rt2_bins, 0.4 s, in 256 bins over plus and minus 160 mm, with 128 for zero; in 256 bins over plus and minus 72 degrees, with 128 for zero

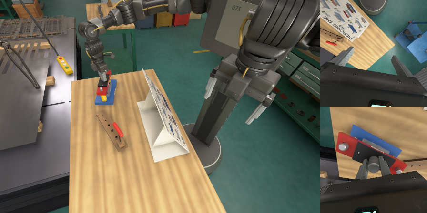R 475 -592 981, -2 -1 -100, 8 100 -1, 31. L 510 132 1336, -1 0 -100, 0 100 0, 110. Base. Camera 844 169 1635, -52 -40 -76, -67 74 6

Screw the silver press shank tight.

0 128 128 128 128 128 128 197 128 128 128 128 128 128 0 128 128 128
